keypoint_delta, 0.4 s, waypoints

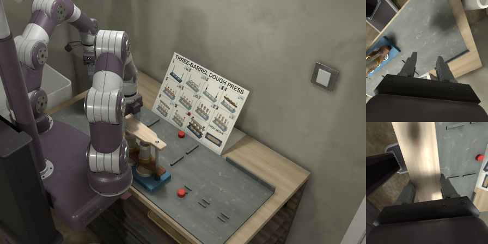R -160 1001 1148, 0 100 1, 68 0 73, 60. L -343 985 1447, 0 100 -1, 0 1 100, 50. Base. Camera 1226, 3 65 76, 100 -4 0

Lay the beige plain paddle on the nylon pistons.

R500506500503500504496500497 L500500500 B500500500
